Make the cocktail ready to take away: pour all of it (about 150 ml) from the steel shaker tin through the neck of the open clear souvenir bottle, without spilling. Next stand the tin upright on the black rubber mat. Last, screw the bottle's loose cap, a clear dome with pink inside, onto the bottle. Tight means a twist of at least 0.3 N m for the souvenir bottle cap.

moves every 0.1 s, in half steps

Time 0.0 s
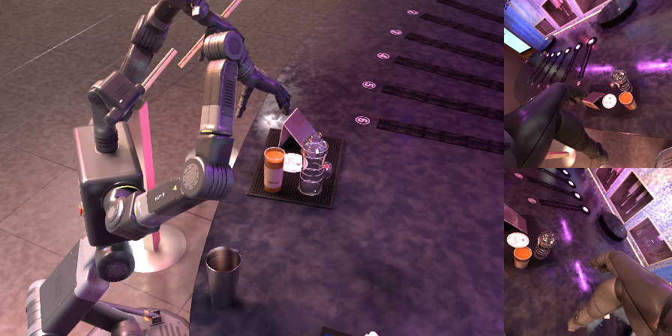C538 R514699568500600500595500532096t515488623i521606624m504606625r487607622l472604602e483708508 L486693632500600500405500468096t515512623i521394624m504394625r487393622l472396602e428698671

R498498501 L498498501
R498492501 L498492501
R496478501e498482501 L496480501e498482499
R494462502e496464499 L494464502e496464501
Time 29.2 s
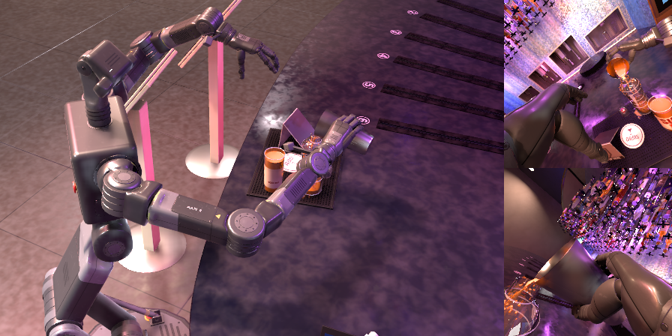C538 R581750617547553570535415541065t517507624i521588625m503587625r487586622l472584609e505754511 L514728670535593490410536525096t515512623i521394624m504394625r487393622l472396602e417732715

hold
hold
R498496499499500498500
hold
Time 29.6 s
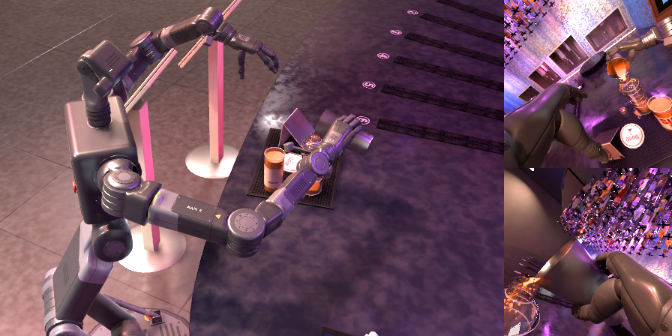C538 R581750617548553570534415541065t517507624i521588625m503587625r487586622l472584609e505754511 L514728670535593490410536525096t515512623i521394624m504394625r487393622l472396602e417732715

hold
hold
hold
R495494497499500498500
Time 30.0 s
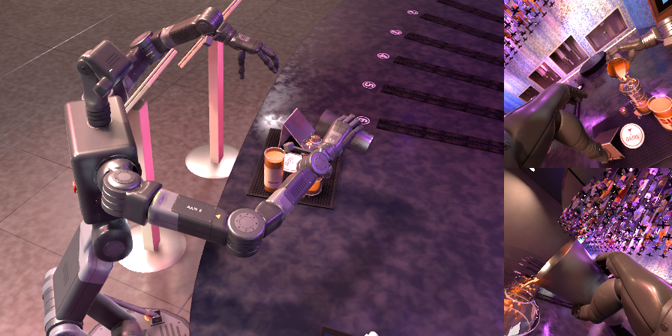C538 R581750617548553570534415541065t517507624i521588625m503587625r487586622l472584609e505754511 L514728670535593490410536525096t515512623i521394624m504394625r487393622l472396602e417732715

hold
hold
R498496499
hold
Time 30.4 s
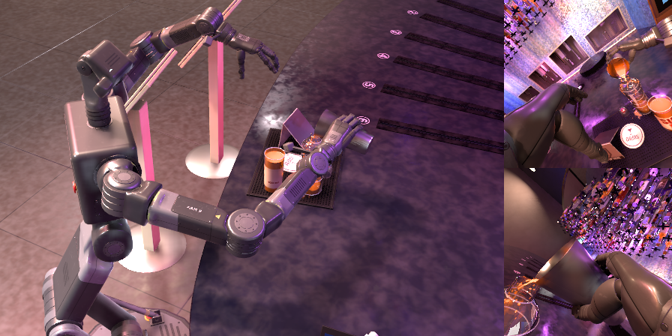C538 R581750617548553570534415541065t517507624i521588625m503587625r487586622l472584609e504754511 L514728670535593490410536525096t515512623i521394624m504394625r487393622l472396602e417732715

R498496499499500498500
hold
hold
hold
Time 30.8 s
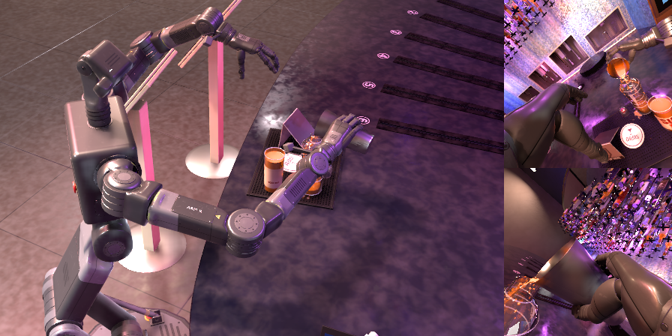C538 R581750617549553570533415541065t517507624i521588625m503587625r487586622l472584609e505754511 L514728670535593490410536525096t515512623i521394624m504394625r487393622l472396602e417732715

hold
R496496499
hold
R496494499499500498500
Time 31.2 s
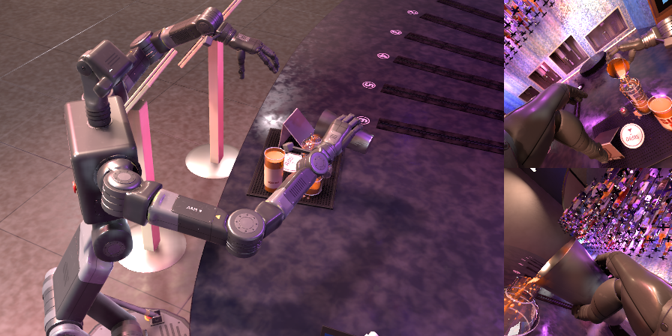C538 R581750618549553570533415541065t517507624i521588625m503587625r487586622l472584609e504754511 L514728670535593490410536525096t515512623i521394624m504394625r487393622l472396602e417732715

hold
hold
hold
R498496499499500498500
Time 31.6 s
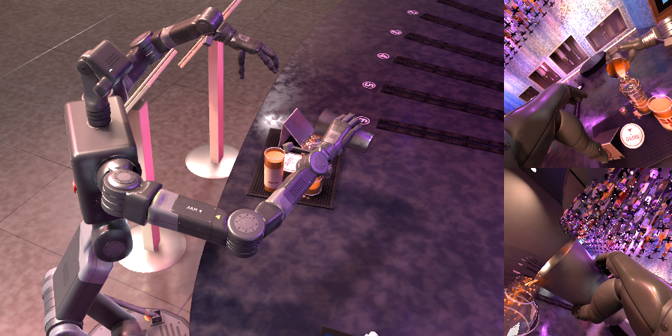C538 R581750618549552570532415541065t517507624i521588625m503587625r487586622l472584609e505754511 L514728670535593490410536525096t515512623i521394624m504394625r487393622l472396602e417732715

hold
hold
hold
R497494497498500499500
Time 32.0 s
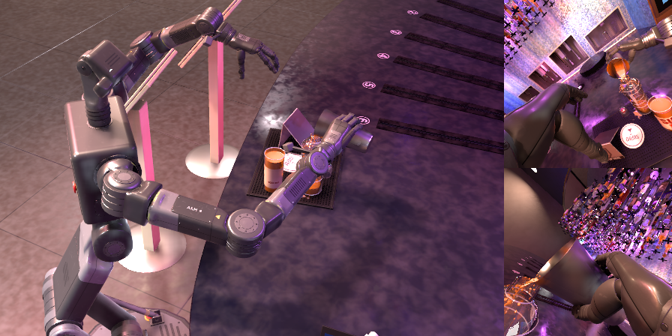C538 R581750618549552570532415542065t517507624i521588625m503587625r487586622l472584609e505754511 L514728670535593490410536525096t515512623i521394624m504394625r487393622l472396602e417732715

hold
hold
R496498499
hold
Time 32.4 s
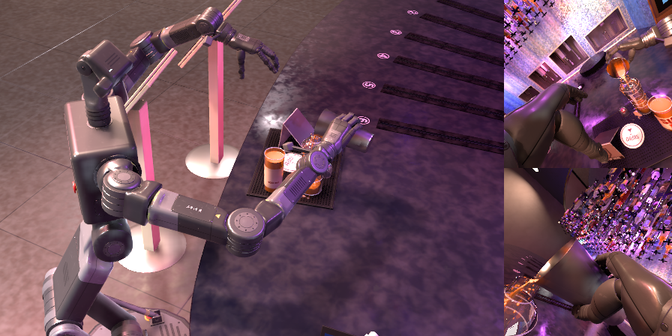C538 R581749617550553569531415543065t517507624i521588625m503587625r487586622l472584609e505753511 L514728670535593490410536525096t515512623i521394624m504394625r487393622l472396602e417732715

R496496499499500498500
hold
hold
R498496499
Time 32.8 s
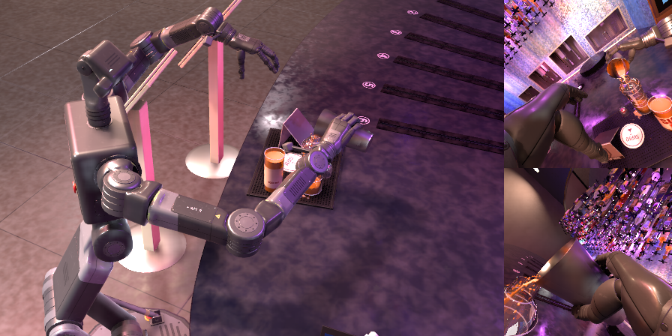C538 R580749618550553569531415543065t517507624i521588625m503587625r487586622l472584609e505754511 L514728670535593490410536525096t515512623i521394624m504394625r487393622l472396602e417732715

R498496499499500498500
hold
hold
hold
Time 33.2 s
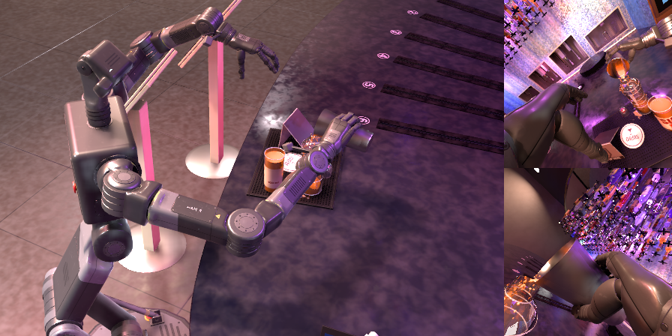C538 R580749618550552569530415543065t517507624i521588625m503587625r487586622l472584609e505754511 L514728670535593490410536525096t515512623i521394624m504394625r487393622l472396602e417732715

R498494499499500498500
hold
R496494499
R495496497499500498500
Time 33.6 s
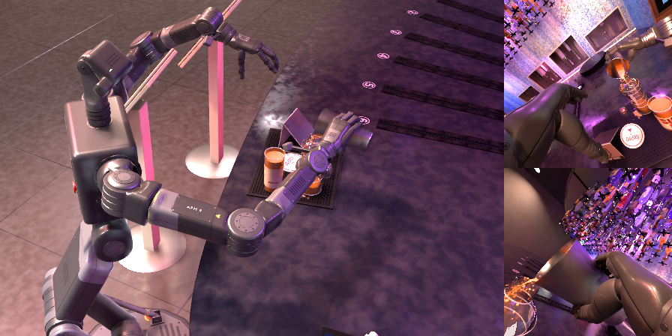C538 R580749618551552569529415543065t517507624i521588625m503587625r487586622l472584609e505754511 L514728670535593490410536525096t515512623i521394624m504394625r487393622l472396602e417732715

hold
R497496497
R498494499499500498500
hold
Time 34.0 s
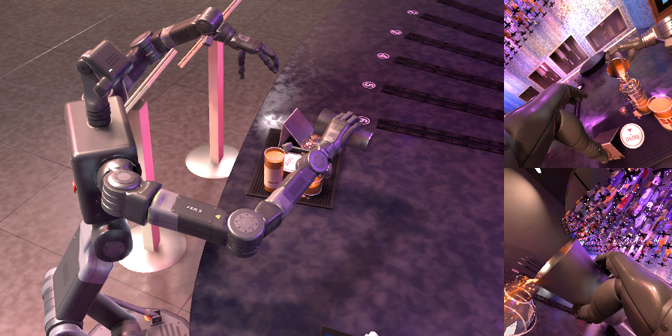C538 R580749618552552568528415544065t517507624i521588625m503587625r487586622l472584609e505754511 L514728670535593490410536525096t515512623i521394624m504394625r487393622l472396602e417732715

hold
R496496499498500499500
hold
R496494499
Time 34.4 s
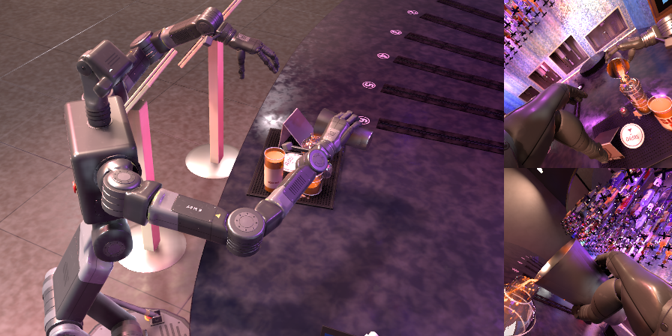C538 R580748618552552568527415545065t517507624i521588625m503587625r487586622l472584609e505753511 L514728670535593490410536525096t515512623i521394624m504394625r487393622l472396602e417732715

R498496499499500498500
hold
R496496499499500498500
R496496499499500498500
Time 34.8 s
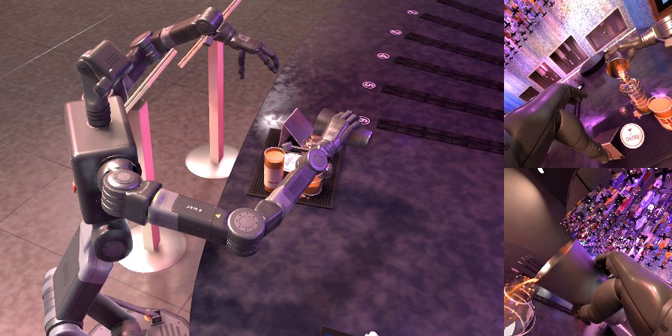C538 R580748618552552568526415545065t517507624i521588625m503587625r487586622l472584609e505753511 L514728670535593490410536525096t515512623i521394624m504394625r487393622l472396602e417732715

hold
hold
R497496497499500498500
hold
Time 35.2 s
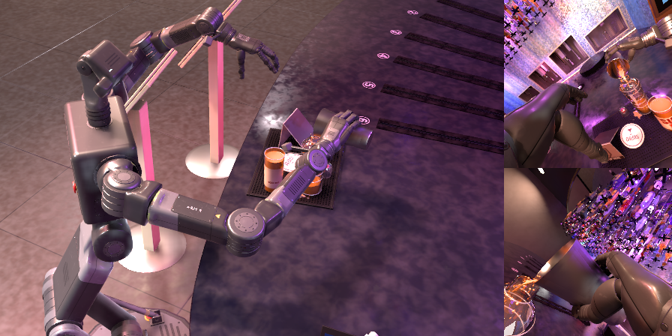C538 R580748618553552567526415545065t517507624i521588625m503587625r487586622l472584609e505754511 L514728670535593490410536525096t515512623i521394624m504394625r487393622l472396602e417732715

R496494499498500499500
R496494499497500497500
R496492499
R497496497499500496500
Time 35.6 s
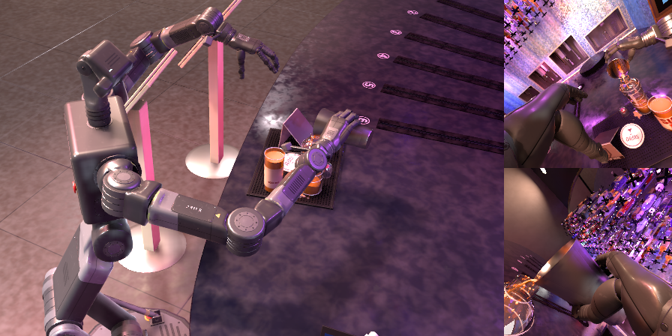C538 R580747618554552567524415546065t517507624i521588625m503587625r487586622l472584609e505753511 L514728670535593490410536525096t515512623i521394624m504394625r487393622l472396602e417732715

R496494499
R496496499499500496500
R496494499499500496500
R496494499497500497500
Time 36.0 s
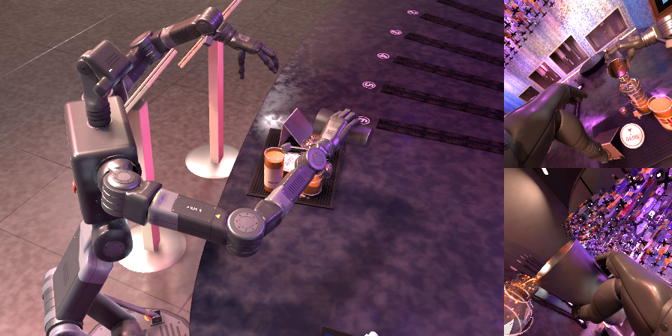C538 R580747618555551566522415547065t517507624i521588625m503587625r487586622l472584609e505754511 L514728670535593490410536525096t515512623i521394624m504394625r487393622l472396602e417732715

R496492499496500495500
R496492499496500495500
R496494499496500495500
R496492499496500493500
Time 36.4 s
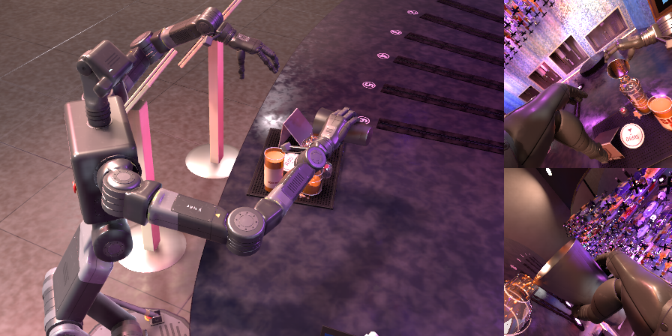C538 R579746618557551565519415549065t517507624i521588625m503587625r487586622l472584609e505753511 L514728670535593490410536525096t515512623i521394624m504394625r487393622l472396602e417732715

R494492500496500493500
R494490500496500493500
R492488500495500491500
R492488500495500489500
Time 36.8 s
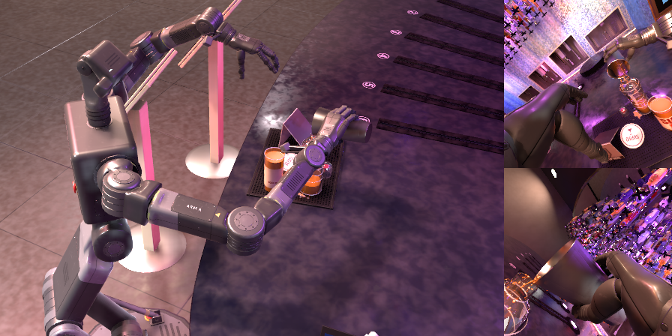C538 R579745619560549563514416552065t517507624i521588625m503587625r487586622l472584609e505752511 L514728670535593490410536525096t515512623i521394624m504394625r487393622l472396602e417732715

R492488502494500487500
R492488502492500488500
R488488503492500486500
R488486501491500484500
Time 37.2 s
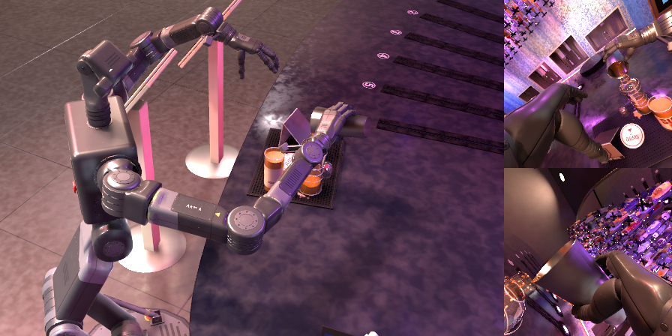C538 R578743619564547561507417556065t517507624i521588625m503587625r487586622l472584609e505751511 L514728670535593490410536525096t515512623i521394624m504394625r487393622l472396602e417732715

R488488503491500484500
R488484503491500482500
R485486506491498482500
R485488504491498482500e501502502
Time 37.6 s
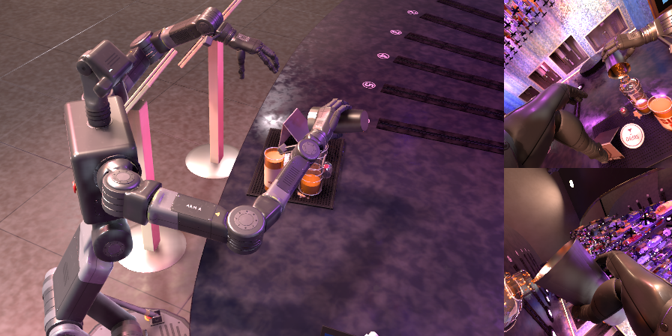C538 R576741620569542558497421561065t517507624i521588625m503587625r487586622l472584609e505751510 L514728670535593490410536525096t515512623i521394624m504394625r487393622l472396602e417732715

R487488504491500484500
R488490503492500486500
R490492503493500491500
R496496499497500497500
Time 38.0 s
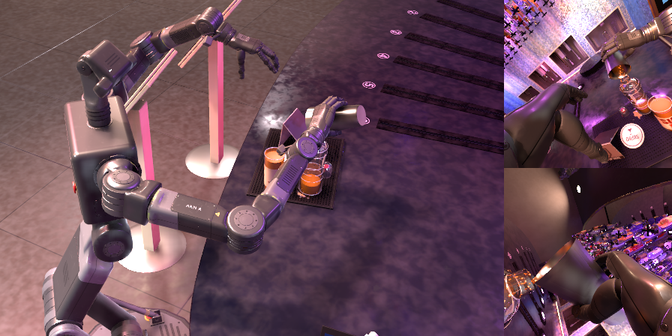C538 R574739621573539556489425566065t517507624i521588625m503587625r487586622l472584609e505751511 L514728670535593490410536525096t515512623i521394624m504394625r487393622l472396602e417732715

hold
hold
hold
hold
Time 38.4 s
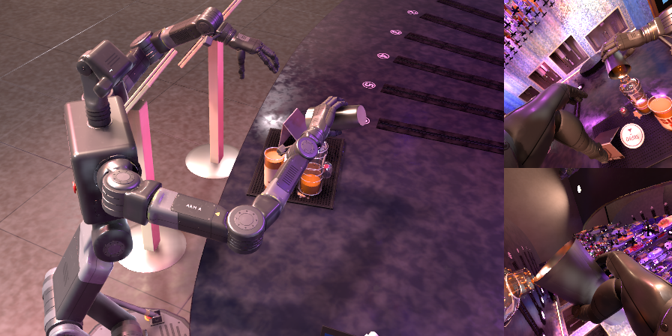C538 R574739621573539556489425566065t517507624i521588625m503587625r487586622l472584609e505751511 L514728670535593490410536525096t515512623i521394624m504394625r487393622l472396602e417732715

hold
hold
hold
hold
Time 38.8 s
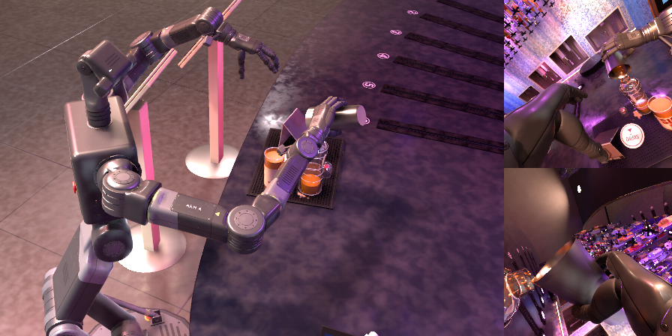C538 R574739621573539556489425566065t517507624i521588625m503587625r487586622l472584609e505751511 L514728670535593490410536525096t515512623i521394624m504394625r487393622l472396602e417732715

hold
hold
R499496496503500503500 Lt500497501i500503501m500503500r500503500l500502501
R501494496505500509500 Lt500492501i500508501m500509500r500509500l500506503
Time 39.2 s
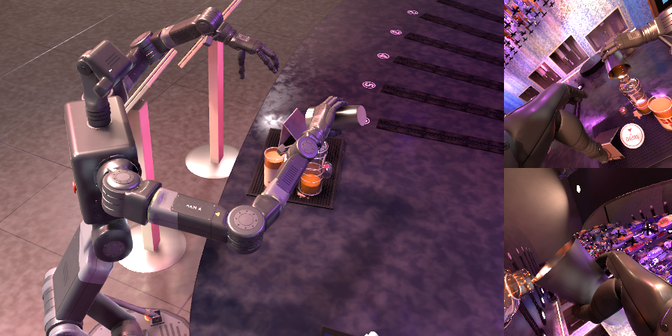C538 R574739621573539557490424565065t517507624i521588625m503587625r487586622l472584609e505751511 L514728670535593490410536525096t515511623i521396625m504395625r487395622l472397603e417732715

R506492492509500516500 Lt500494501i500506501m500501500r500506500l500504502
R510488491512500522500 Lt500482503i500509502m500506500r500507500l500505503
R513488488516500527500 Lt500497500i500502500r500502500l500499500
R515486487519500532500 Lt500498500i500504500r500504500l500503501
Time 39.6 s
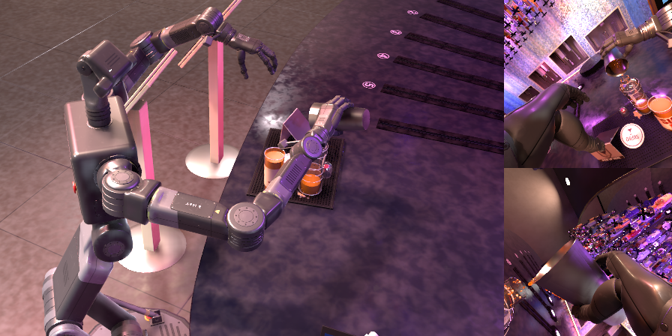C538 R577738620565545560503418558065t517507624i521588625m503587625r487586622l472584609e505748510 L514728670535593490410536525080t515498626i521405626m504402625r488402622l472401605e417732715

R517486487520500534500 Li500500499m500504500r500503500
R517484487520500534500 Lt500496500i500501500l501503502
R517488487518500534500 Lt501478500i500509501m500507500
R515488486518500534500 L499498498t500498500i500501500m500501500
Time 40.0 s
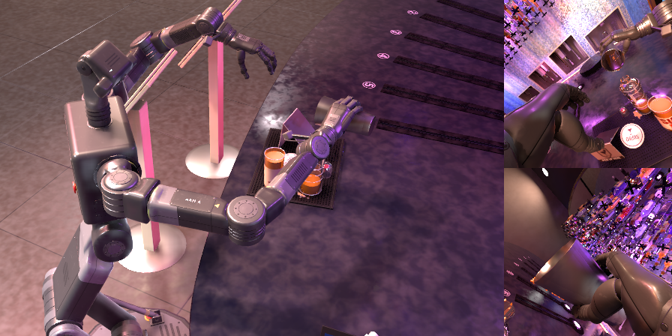C538 R580736618553552567524415546065t517507624i521588625m503587625r487586622l472584609e505743510 L514728670535593490410536525066t516489626i521410626m504408625r488405622l473405607e417732715

R510490485520500534500 L505504496t500488500i500508500m500505500
R505496482520498534500 L514514492501500502500t499513499i500495499m500498500
R497506476519494532500 L527528484501502504500m500498500e523500492
R490512470519492532500 L542538478502502506500
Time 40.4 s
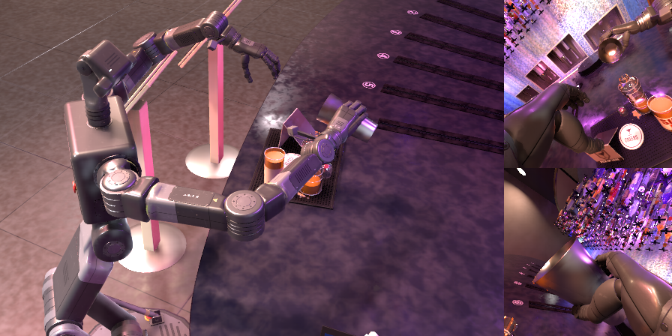C538 R581736614539553576543417536065t517507624i521588625m503587625r487586622l472584609e505737509 L518732669533594490410534526076t515498625i521407626m504406625r488405622l473404607e420732715

R478524465519490532500 L553548475504502505500
R471530462519486532500 L561558473504502505500
R468534461519486530500 L565562472502504506500
R466530462519486530500 L567562471502504506500
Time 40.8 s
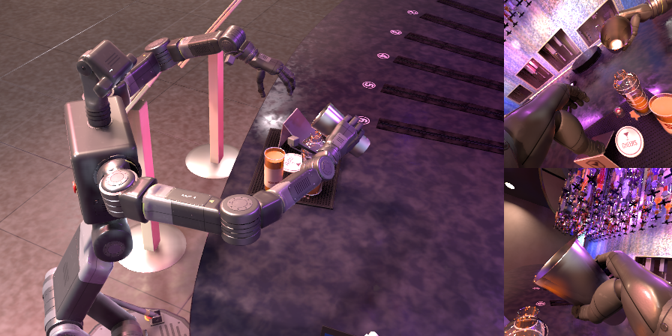C538 R575743607520548585558424529065t517507624i521588625m503587625r487586622l472584609e502734501 L531744664528596491409530528080t515500625i521406626m504406625r488405622l473404606e430735710

R463534465519486532500 L565562472502502506500
R466532466519488532500 L563560472504502505500
R466532468517492533500 L565562474504502505500
R467530470517498533500 L565560474504502505500e559516452
